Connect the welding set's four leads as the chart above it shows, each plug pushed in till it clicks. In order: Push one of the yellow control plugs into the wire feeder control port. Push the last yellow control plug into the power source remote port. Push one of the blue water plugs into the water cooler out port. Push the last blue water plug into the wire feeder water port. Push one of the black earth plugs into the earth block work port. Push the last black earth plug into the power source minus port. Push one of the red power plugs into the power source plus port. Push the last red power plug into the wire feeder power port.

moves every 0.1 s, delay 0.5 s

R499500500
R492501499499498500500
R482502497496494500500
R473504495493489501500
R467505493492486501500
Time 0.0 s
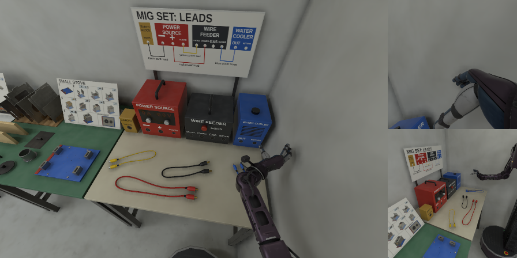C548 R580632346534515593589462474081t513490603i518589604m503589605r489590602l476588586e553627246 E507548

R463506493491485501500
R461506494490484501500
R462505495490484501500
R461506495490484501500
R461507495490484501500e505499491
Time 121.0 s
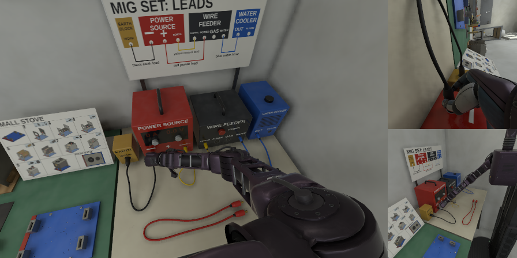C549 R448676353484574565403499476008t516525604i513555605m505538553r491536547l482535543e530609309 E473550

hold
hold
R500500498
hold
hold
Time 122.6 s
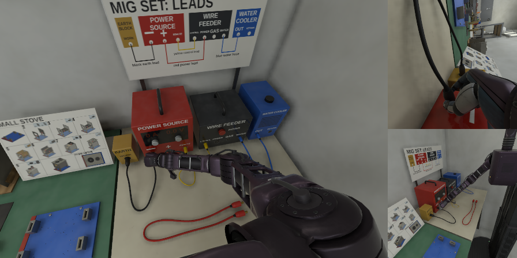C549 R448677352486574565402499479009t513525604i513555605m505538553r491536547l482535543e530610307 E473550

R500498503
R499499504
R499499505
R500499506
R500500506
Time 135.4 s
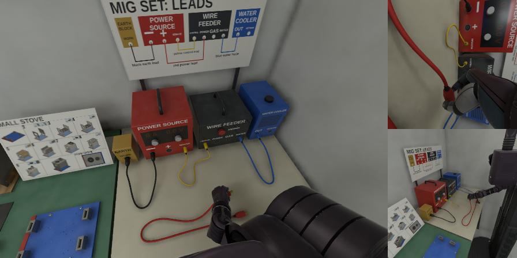C549 R529674309560571537447501585010t513524604i513555605m506538553r491535548l482535543e566618236 E473550

R467497516499481500500
R466499517499481500500
R463500518499480501500
R463502517499481501500
R463502517499481501500
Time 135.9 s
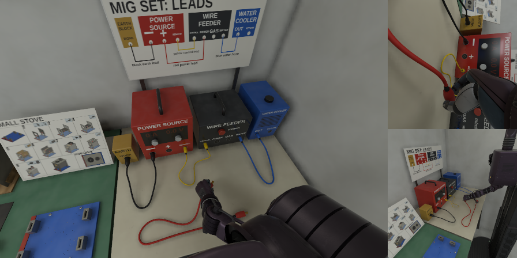C549 R511672317543572555421500561009t513525604i513554605m506538553r491536547l482535543e567620249 E473550

R464502518499480500500
R465501519499481500500
R465501521499481501500
R466502523499481501500
R473503526499483500500
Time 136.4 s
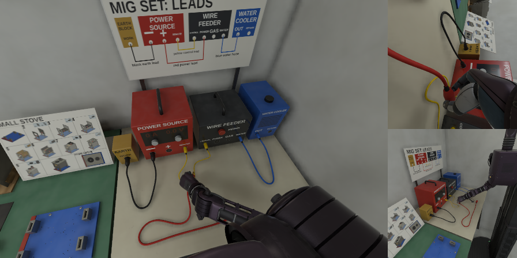C549 R492672326521572566405501530009t513525604i513554605m506538553r491536547l482535543e563621268 E473550

R481505529499486500500
R489506526499491500500
R495505519499494500500
R498503509
hold
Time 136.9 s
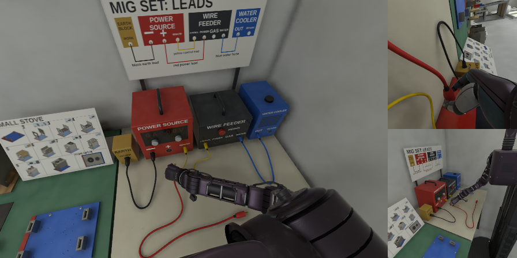C549 R473673338497573569400501495009t513525604i513554605m506538553r491536547l482535543e555617291 E473550

hold
hold
hold
hold
hold
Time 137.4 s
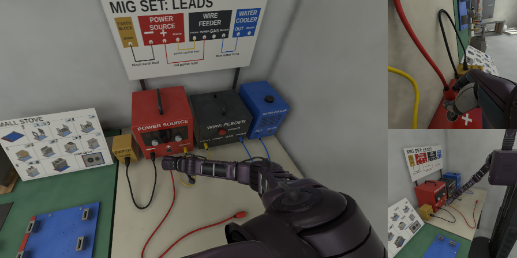C549 R469676348489574567402501483009t513525604i513554605m506538553r491536547l482535543e551612301 E473550

hold
R500499498
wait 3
R499500503500499500500
R499501506
R499501508499499500500
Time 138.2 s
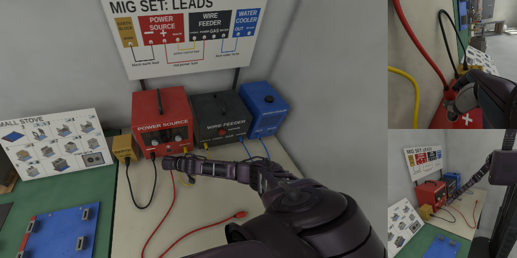C549 R469676347489574567402501483009t513525604i513554605m506538553r491536547l482535543e551612301 E473550

R498500509
R499500509499499500500
R498501508
R499501508
R499500507
R499499507
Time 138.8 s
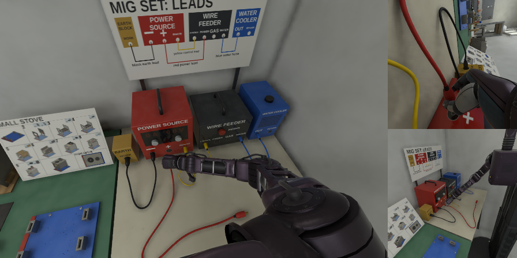C549 R469676350488574566402500481009t513525604i513554605m506538553r491536547l482535543e550610304 E473550

R498500505500500499500
R497500504
R497500504
R498500503
R499499502
